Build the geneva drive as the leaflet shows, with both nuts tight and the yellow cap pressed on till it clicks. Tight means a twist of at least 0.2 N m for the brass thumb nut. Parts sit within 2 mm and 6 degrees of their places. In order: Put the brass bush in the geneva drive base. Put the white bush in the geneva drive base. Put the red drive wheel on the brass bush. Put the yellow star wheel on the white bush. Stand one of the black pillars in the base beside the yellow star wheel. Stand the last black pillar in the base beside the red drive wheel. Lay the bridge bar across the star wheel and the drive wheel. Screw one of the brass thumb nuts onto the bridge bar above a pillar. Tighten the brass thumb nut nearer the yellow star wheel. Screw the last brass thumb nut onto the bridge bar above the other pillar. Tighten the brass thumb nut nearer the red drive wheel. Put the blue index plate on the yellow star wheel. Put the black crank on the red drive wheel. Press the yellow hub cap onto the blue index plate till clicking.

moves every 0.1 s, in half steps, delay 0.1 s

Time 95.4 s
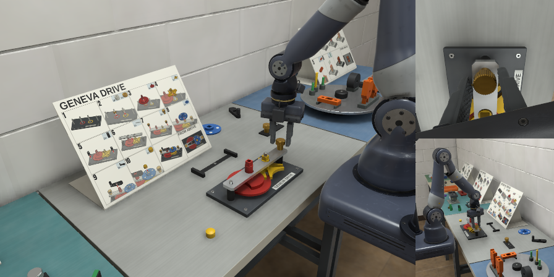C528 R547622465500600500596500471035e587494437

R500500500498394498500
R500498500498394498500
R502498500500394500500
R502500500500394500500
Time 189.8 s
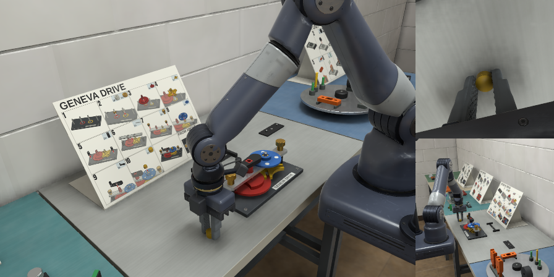C528 R494641395501600500571500429021e545516409

R502474502500498500500
R502444502500494500500
R508414508500486500500
R516396518500476500500
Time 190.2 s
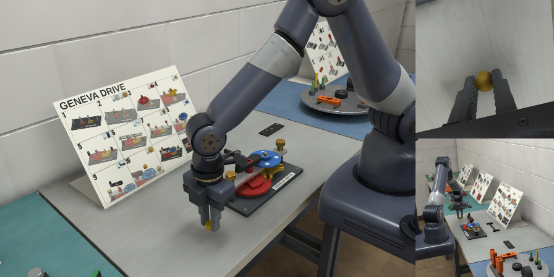C528 R494633396500600500573500432021e548513410

R527390537500470500500
R539400553500466500500
R551424571500466498500
R562444585502466498500
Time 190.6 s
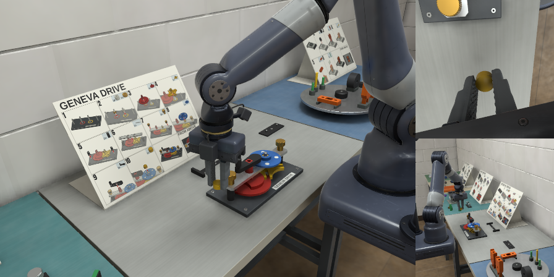C528 R500610405499600499587500451021e564501416

R570468595502466500500
R574486599500466500500
R572498597500466498500
R572504599502466498500
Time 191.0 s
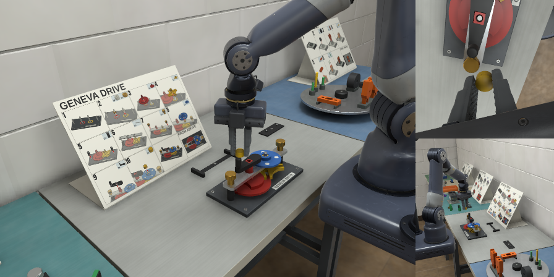C528 R515604425499600499597500475021e581494423

R572512599502466498500
R568522593502468500500
R557536575502474500500
R541546555502482498500
